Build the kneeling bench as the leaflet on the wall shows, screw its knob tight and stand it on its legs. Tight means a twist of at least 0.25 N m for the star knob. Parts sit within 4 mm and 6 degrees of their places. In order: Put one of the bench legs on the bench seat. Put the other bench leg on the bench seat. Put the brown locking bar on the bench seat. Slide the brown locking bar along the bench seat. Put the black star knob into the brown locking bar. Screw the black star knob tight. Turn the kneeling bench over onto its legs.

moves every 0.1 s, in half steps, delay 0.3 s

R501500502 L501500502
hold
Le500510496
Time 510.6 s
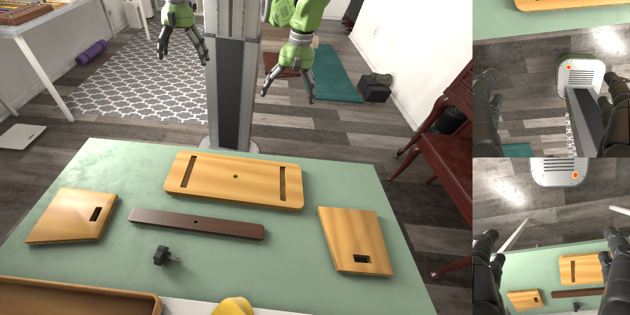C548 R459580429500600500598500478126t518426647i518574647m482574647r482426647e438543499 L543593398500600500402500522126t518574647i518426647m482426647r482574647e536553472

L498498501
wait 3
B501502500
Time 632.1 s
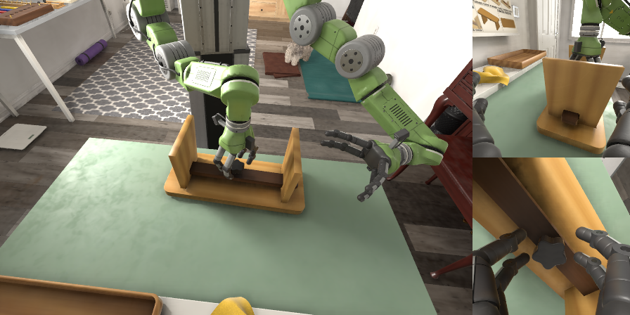C548 R503625352500600500567500574061t518462647i518539647m482539646r482462646e457576412 L568602336402500479479500598126t518591635i518409636m482409636r482591636e585562399

R499500503500460500500
R498498501500462500500i500499500m500499500r500501500
R496498501500462500500
R496498501500462500500
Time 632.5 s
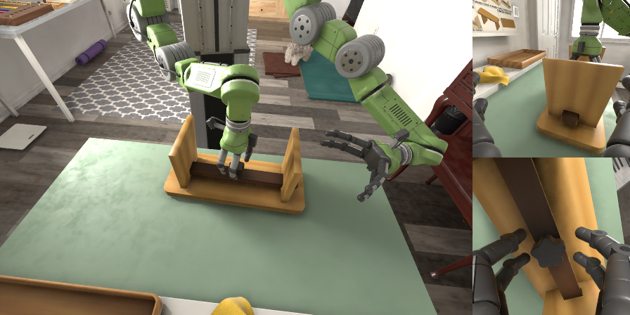C548 R503625352500600500543500590060t518462647i518538647m482538646r482462646e457577412 L568602336402500479479500598126t518591635i518409636m482409636r482591636e585562399

R498500501500462500500
R498500501499460498500
R498500501500460500500
R496500501500462500500i500499500m500499500r500501500
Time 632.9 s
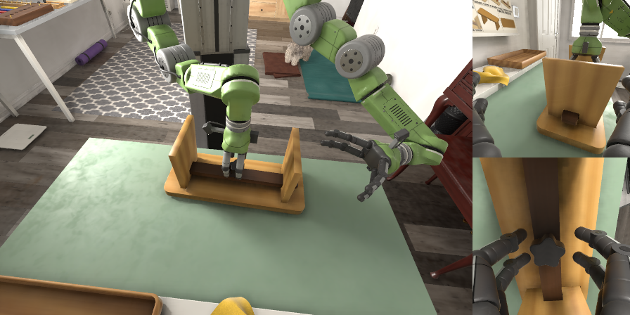C548 R503625352499600500515500599059t518463647i518538647m482537646r482463646e457578412 L568602336402500479479500598126t518591635i518409636m482409636r482591636e585562399

R499498503500462500500t500501500e503514497
R499498503500462500500
R498498501500462500500
R496500501500462500500
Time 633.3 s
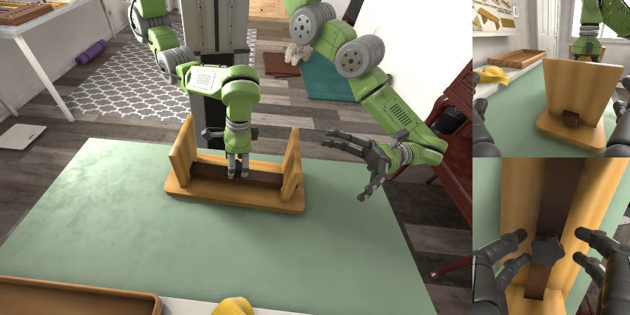C548 R503625352499600500486500599059t518463647i518537647m482537646r482463646e457580411 L568602336402500479479500598126t518591635i518409636m482409636r482591636e585562399

R496500501500460500500
R499498503500460500500t500501500i500498500m500498500r500502500
R499498503500462500500i500499500m500499500r500501500
R498498501499464498500
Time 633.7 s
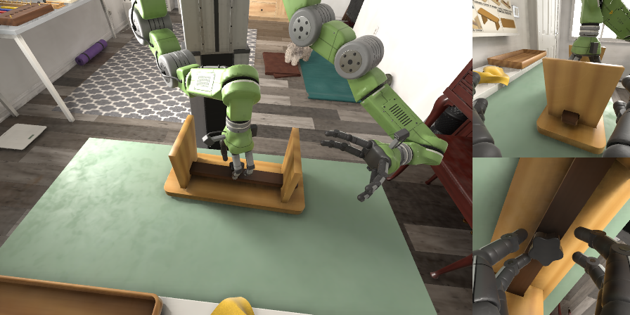C548 R503625352499600500458500591057t518463647i518537647m482537646r482463646e458582411 L568602336402500479479500598126t518591635i518409636m482409636r482591636e585563399

R496500501500468500500r500499500
R496500501500474500500
R498498501500482500500
R498498501500490500500
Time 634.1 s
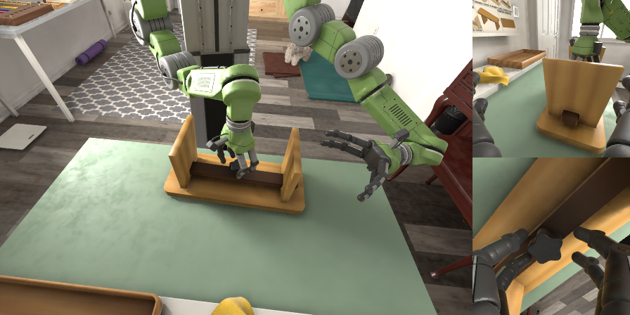C548 R503625352500600500434500575056t518464647i518536647m482536646r482464646e458583411 L568602336402500479479500598126t518591635i518409636m482409636r482591636e585563399

hold
hold
R498498501499492498500r500501500
R500500500499484498500i500499500
